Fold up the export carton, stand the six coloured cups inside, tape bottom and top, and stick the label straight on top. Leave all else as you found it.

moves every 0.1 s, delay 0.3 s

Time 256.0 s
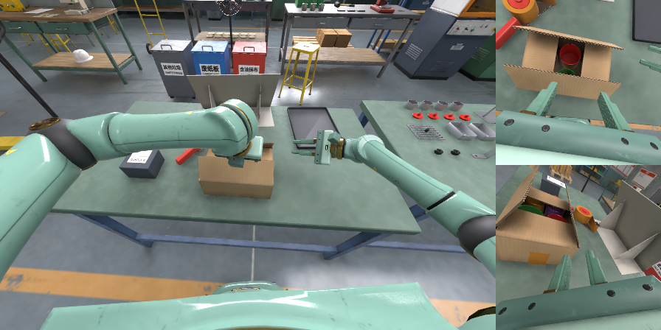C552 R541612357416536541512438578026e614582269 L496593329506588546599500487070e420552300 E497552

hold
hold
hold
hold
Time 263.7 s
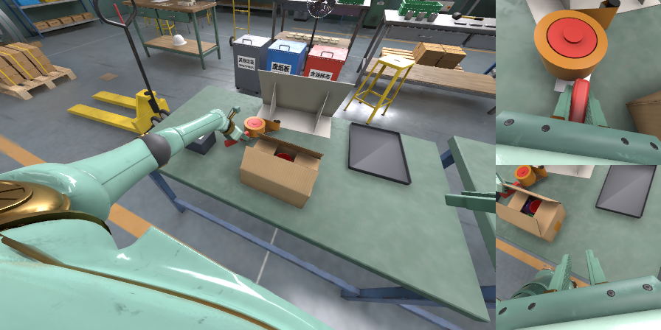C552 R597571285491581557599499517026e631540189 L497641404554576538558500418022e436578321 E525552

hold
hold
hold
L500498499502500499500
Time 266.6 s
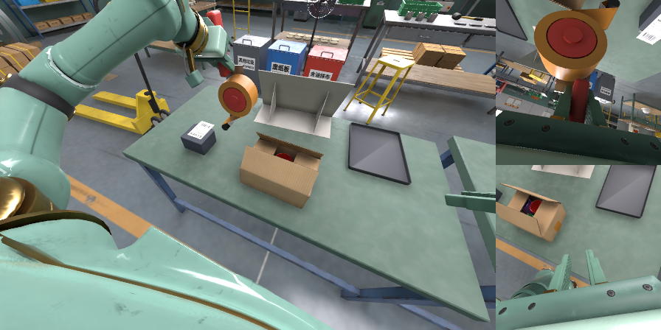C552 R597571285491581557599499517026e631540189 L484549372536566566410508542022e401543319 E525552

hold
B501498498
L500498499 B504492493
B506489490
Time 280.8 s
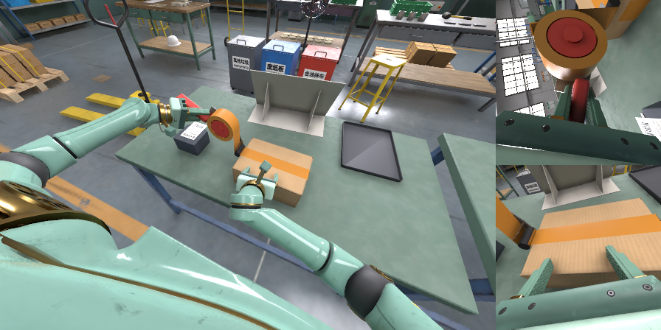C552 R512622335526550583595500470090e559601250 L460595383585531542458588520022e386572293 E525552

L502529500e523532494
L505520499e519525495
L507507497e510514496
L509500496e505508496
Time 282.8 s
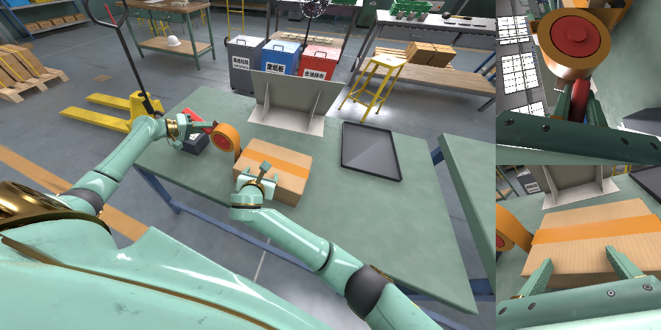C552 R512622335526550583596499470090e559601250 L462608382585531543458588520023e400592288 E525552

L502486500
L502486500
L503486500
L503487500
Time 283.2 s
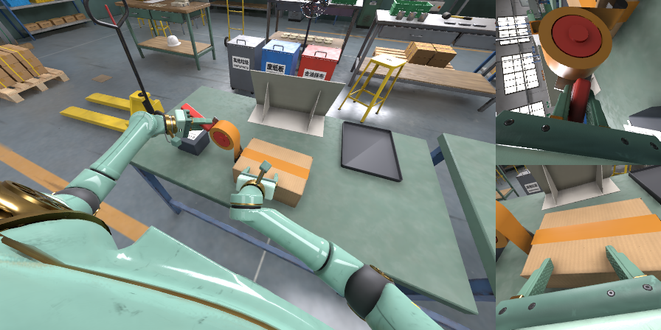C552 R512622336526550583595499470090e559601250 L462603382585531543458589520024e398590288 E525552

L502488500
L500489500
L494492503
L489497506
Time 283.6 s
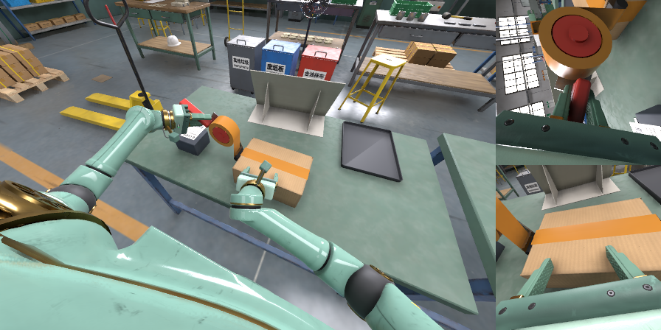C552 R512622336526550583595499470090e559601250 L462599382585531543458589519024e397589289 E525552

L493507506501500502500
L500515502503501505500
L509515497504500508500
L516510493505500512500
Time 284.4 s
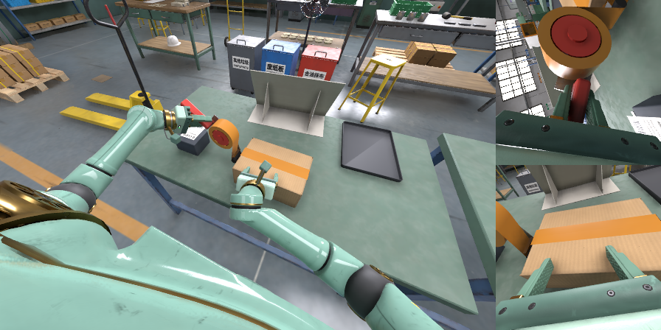C552 R512622336526550583595499470090e559601250 L463603383581539545447581525023e396588290 E525552

L498484499502500504490
L477485508497500495490
L470487505494501488500
L472487498494500485500
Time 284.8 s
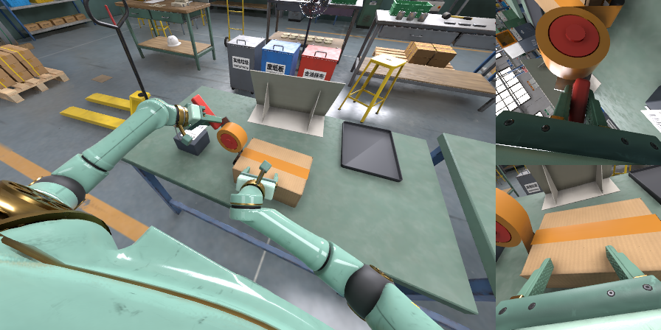C552 R512622336526550583595500470090e558601251 L472597378570552550430563534022e392581293 E525552

L473486495493499484500
L473486495493500484500
L474487494493500485500
L476488494493499486500
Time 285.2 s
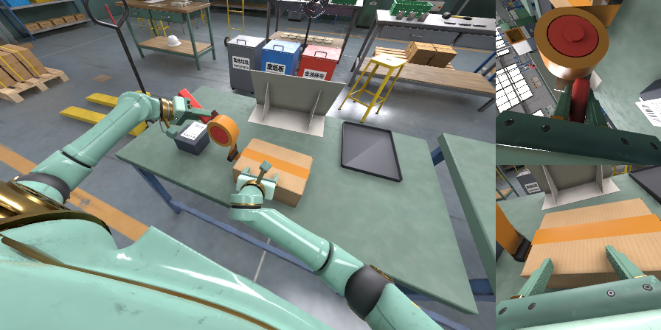C552 R512622336526550583596500470090e559601250 L459591378578543545442576528022e387579287 E525552

L485492497496499490500
hold
L500499500499500499500
L501499500
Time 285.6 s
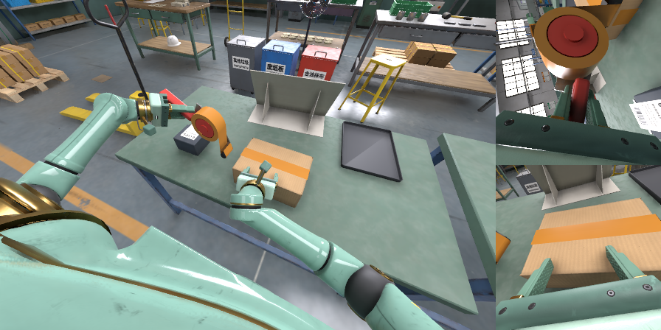C552 R512622336526550583596500470090e559601251 L449586376585531542458588521022e386581283 E525552

hold
L502501502
L510513509
L518526517499500498500
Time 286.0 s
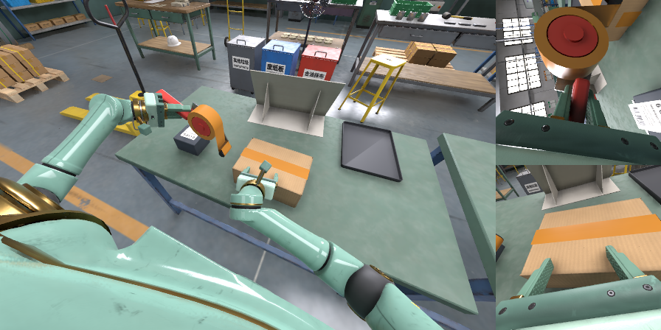C552 R512622336526550583595499470090e559601251 L448586375586530542460589519022e386581283 E525552

L522532521
L522530518
L518518508
L512505499
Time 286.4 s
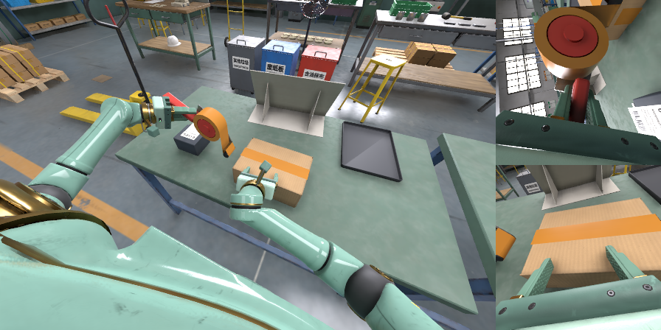C552 R512622336526550583595499470090e559601251 L452592380586529542460590519022e390584286 E525552

L508500496
L507499496
hold
hold
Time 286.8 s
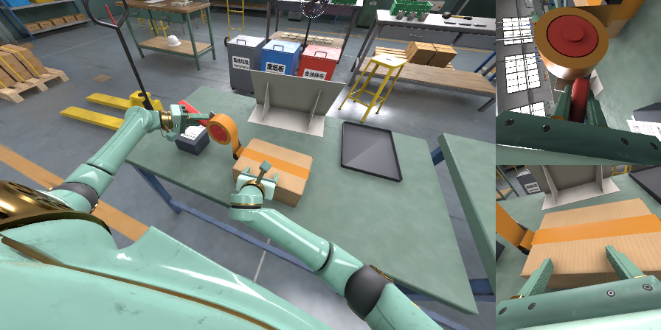C552 R512622336526550583595499470090e559601250 L460600384586529542460590519022e397589290 E525552

hold
L505500497
hold
hold
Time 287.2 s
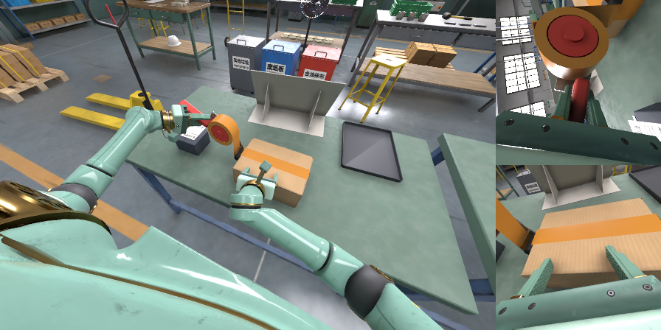C552 R512622336526550583595499470090e559601250 L461600383585530543459589520022e397589290 E525552

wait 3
L500500500
L494499503
L492499504
L493503504
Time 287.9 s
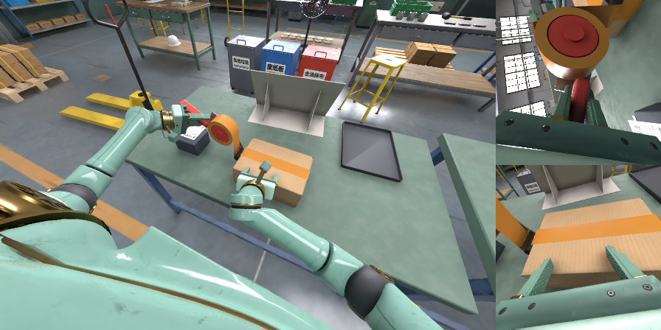C552 R512622336526550583596500470090e559601250 L461600383585530543459589520022e397589289 E525552

L497510502
L501515500
L505510498
L507502497e498500498
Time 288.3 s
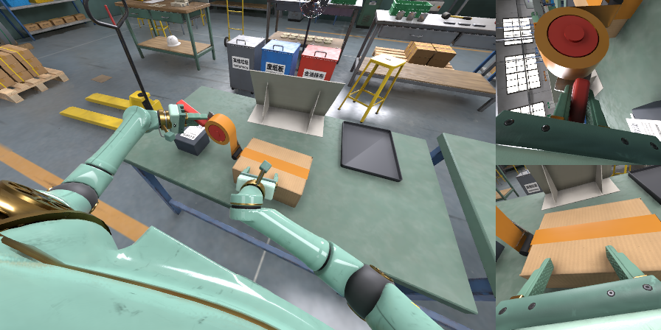C552 R512622336526550583595499470090e559601251 L458601384586529541461590519022e398589291 E525552

L508500496e497499498
L506499496e500501497
L505499497
L504500498
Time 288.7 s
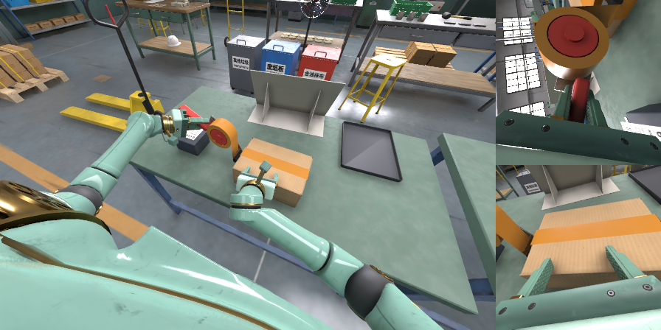C552 R512622336526550583595499470090e559601250 L459605384586529542461590519022e399591290 E525552

hold
L504500498
hold
hold
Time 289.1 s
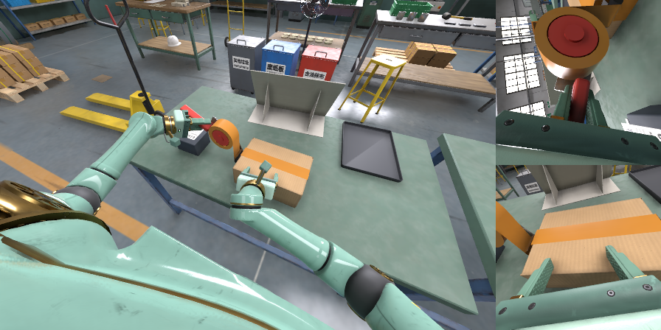C552 R512622336526550583595499470090e559601251 L461605383586529543459589520022e399591289 E525552

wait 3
L500500500
L496499502
L494500503
L494503503
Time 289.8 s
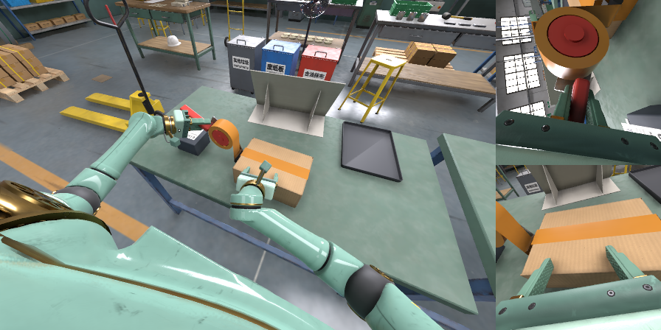C552 R512622336526550583596500470090e559601250 L461605383585530543459589520022e399591289 E525552

L497510502e507507499
L500516500e514513497
L504511499e511511497
L507503498e505505497
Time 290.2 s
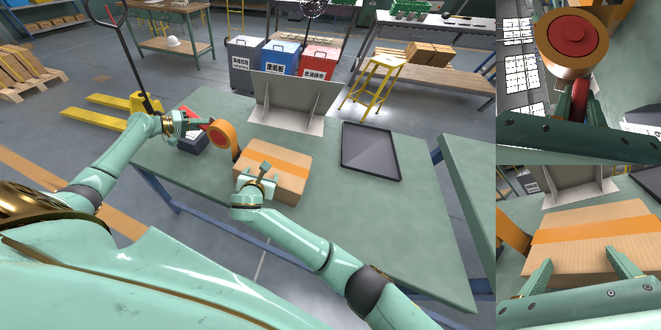C552 R512622336526550583595499470090e559601251 L458606384586529541461590519022e399591290 E525552

L508499497
L507499496
L506500497
hold
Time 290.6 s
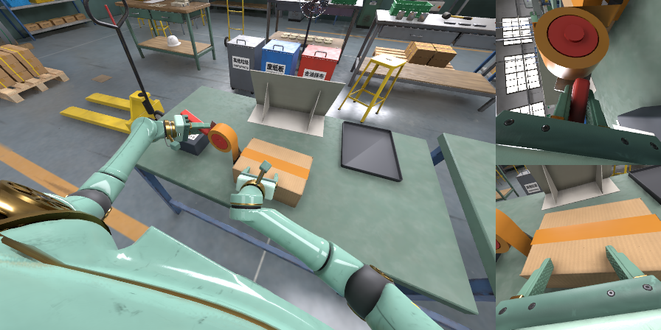C552 R512622336526550582595499470090e559601250 L460611383586529542461590519022e403595289 E525552

hold
hold
hold
hold
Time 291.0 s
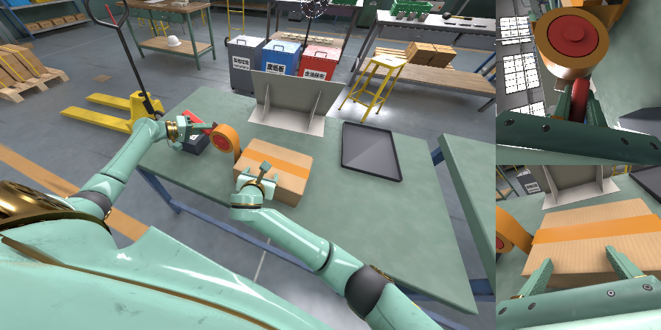C552 R512622336526550583596499470090e559601251 L461611383585530543459589520022e403595288 E525552

L505500498
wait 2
L500499501
L496497503499501499500
L501488500502500506500
L510480495506499513500
L519478490508500516500
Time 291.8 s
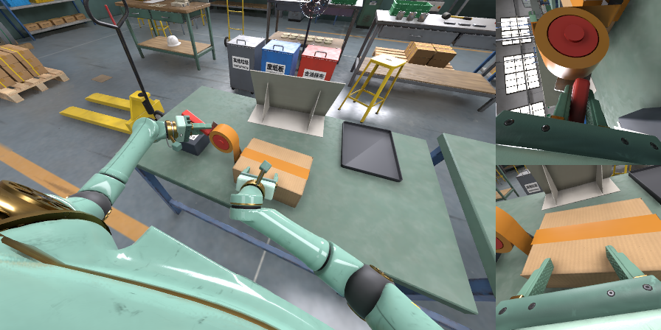C552 R512622336526550583596500470090e559601251 L460611383586529542460589519022e403595288 E525552

L525479487508501517500
L525480488507501516500
L520482491506501513500
L498486501502501504500
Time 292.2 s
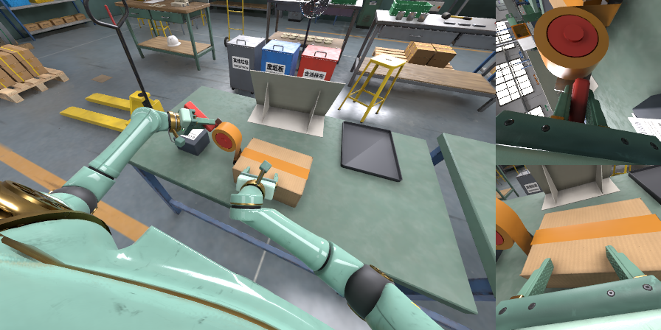C552 R512622336526550583595499470090e559601251 L467602380575546547438573529022e396588289 E525552

L477487510498501494500
L470487506495500488500
L471486498493499485500
L474486493493499485500
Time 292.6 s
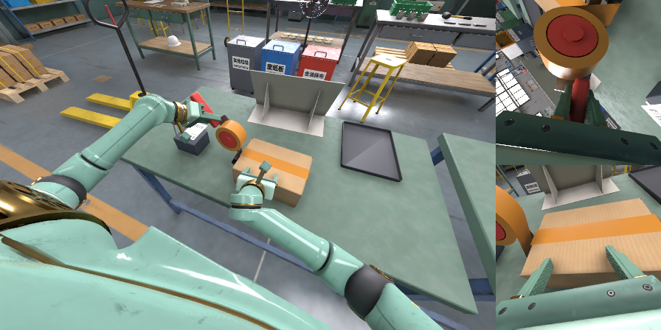C552 R512622336526550583595500470090e558601251 L469596379571551549431565533022e393584292 E525552

L474486493493500485500
L474487493492500484500
L475488493493499485500
L484492496496499491500
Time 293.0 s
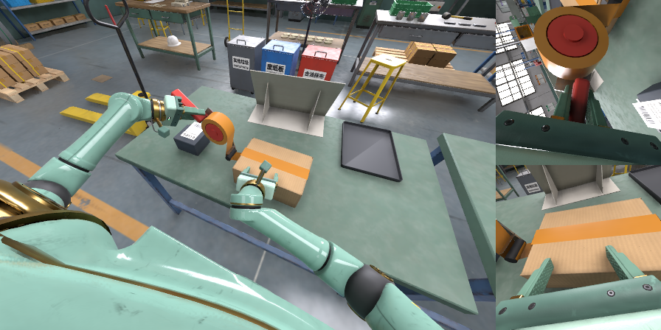C552 R512622336526550583596500470090e559601251 L457590378581539544446580526022e389582287 E525552

hold
hold
hold
L500499500499500498500
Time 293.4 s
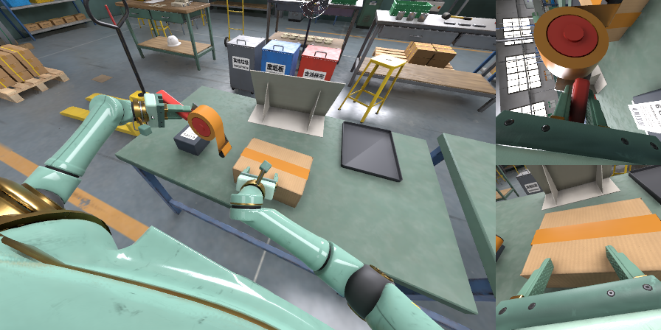C552 R512622336526550583596499470090e559601251 L448586375586529542460590519022e387583282 E525552

hold
R500502498
R498491494
R497480491
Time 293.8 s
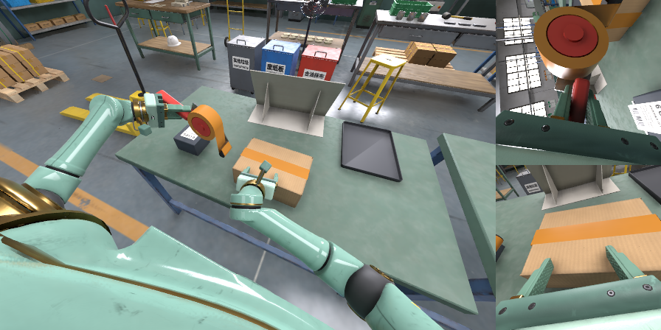C552 R512622336526550583595499470090e559601251 L448586375586529542461590519022e387583282 E525552

R497474489
R511483491496501501460e503502497 L514501493498504499500
R538500496488501501500e521501496 L540506485495512498500
R557510498484500501500e533501492 L557507479494517498500
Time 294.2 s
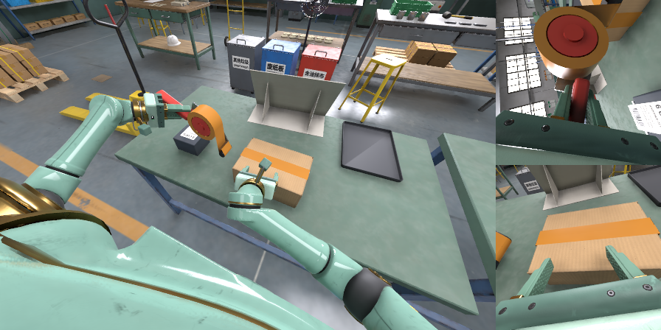C552 R511616332525552582596499471090e557602249 L448586375586529542461590519022e387583282 E525552

R562508495484499502500e536501489 L562503475495519499500
R560502490486499503500e536500488 L559499472496520500500
R561497487487499504500e537498486 L558496469497521500500
R560491485488498505500e536495486 L557495466498522500500
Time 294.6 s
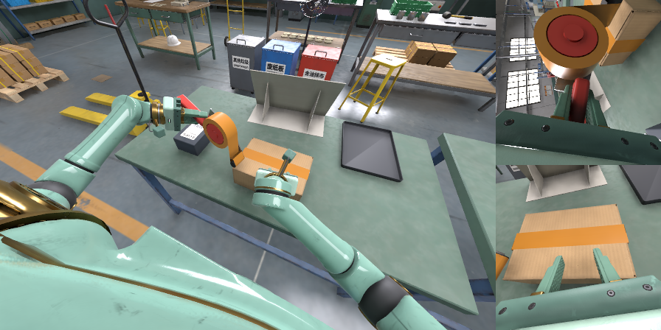C552 R531616330524568569596495472050e569603245 L470589367593530519466592521022e392583290 E525552

R558485484490497505500 L556495463499522501500
R556479482493496505500 L554494460500523502500
R553476480495495505500 L551493458501524504500
R550474477496495504500 L547493455502526505500
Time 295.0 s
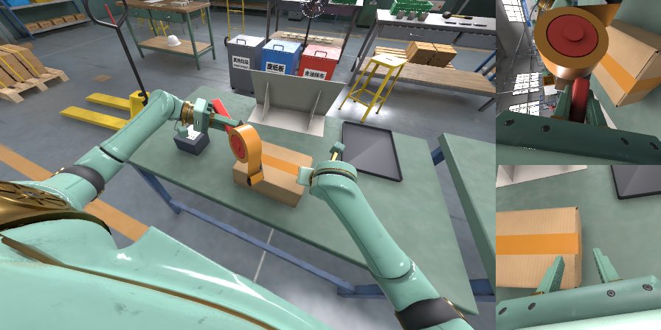C552 R555613324517580558597497475050e581601241 L492588355594532491471592528022e400584299 E525552

R547470473497494504500 L544495451504528506500
R542467471499493503500 L537499451507529508500
R539462468500491502500 L531504451510531511500
R533461466501490501500 L521508457511530513500
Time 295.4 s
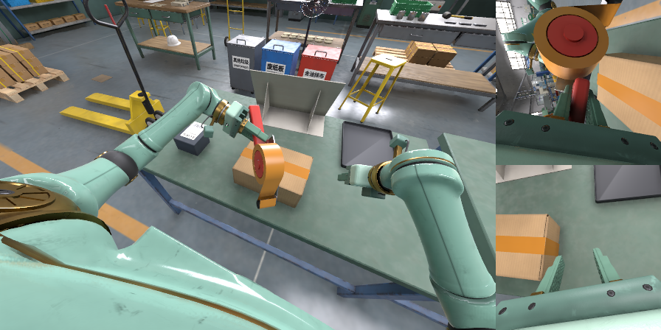C552 R580601314506585553599503485050e601594230 L516586334578542454479587544022e421584313 E525552

R526460463503489499500 L512512464513529514500
R517459459503487498500e525474463 L503516473515528515500
R509460455503485496500e521473462 L495520482516527516500
R503470464502488496500e515478469 L488523493518525518500
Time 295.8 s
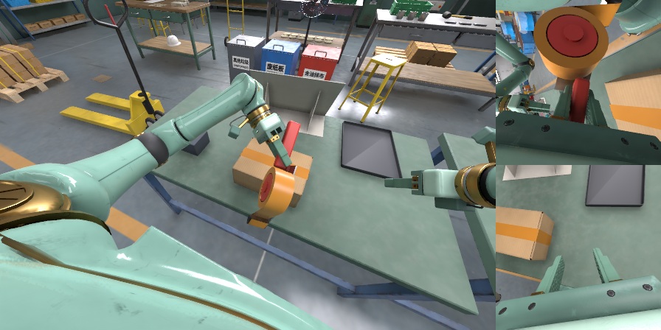C552 R595584299497583556600504500050e617583216 L527590315540565435489573567022e441576323 E525552

R500486483501494498500e507489485 L483524504519523519500
L479522516520520520500
L476519526521519521500e522466508
L474513535522518521500e520457508
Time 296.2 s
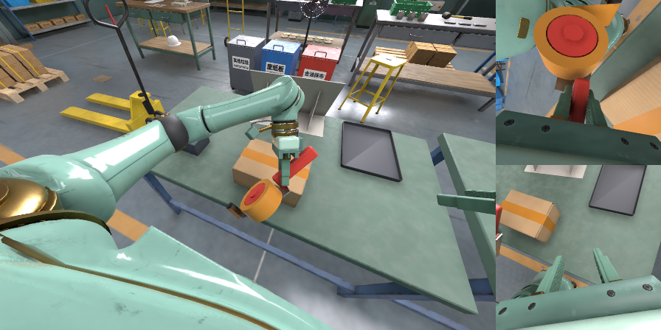C552 R598572285492581558599499516050e623575205 L523600311501585447502553585022e451569327 E525552

L470507543524516522500e519457505
L469498549525513523500e519459502
L468490554526511524500e520459499
R500500499 L476488542519508518500e518469497
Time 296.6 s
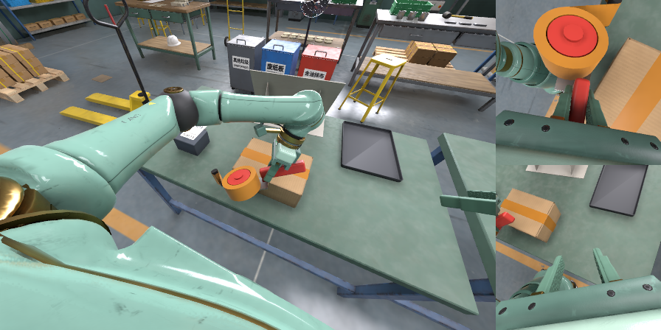C552 R597571285491581558599499517050e624574204 L513607323462591482516526595022e460554330 E525552

L489491521510504509500
hold
hold
hold
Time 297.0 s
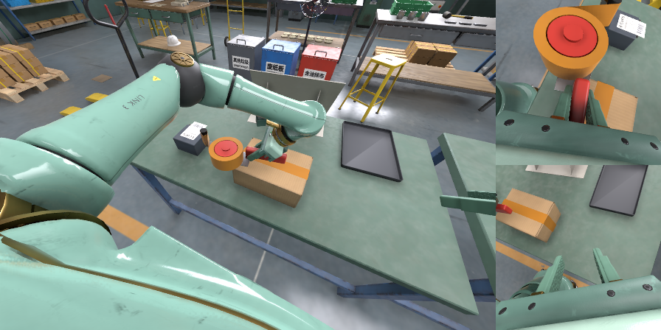C552 R598572285491581558599499516050e624574204 L501605343437576517527500596022e468538330 E525552

L499499500500500502500
hold
L500499499500500502500 B500497500
B501492500
B501486500
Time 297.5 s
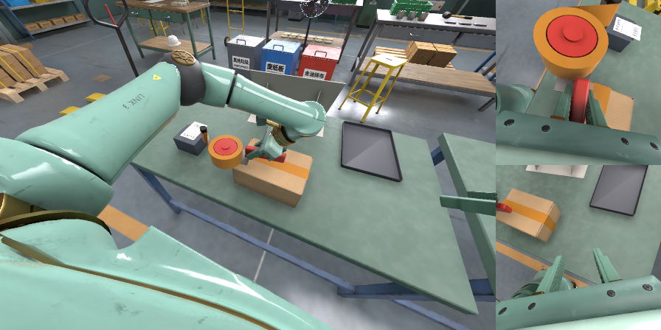C552 R598572285491581558599499516050e624574204 L501605343436575517527500596022e468538330 E525552

B501480500
B502474501
B503469501
B503464501
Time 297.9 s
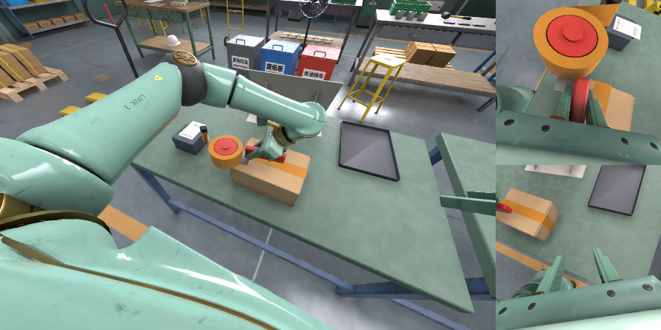C552 R598572285491581557599499516050e625574203 L501605343436575517527501596022e470538329 E525552

B503460501
B503457500
B504452501
B504448501
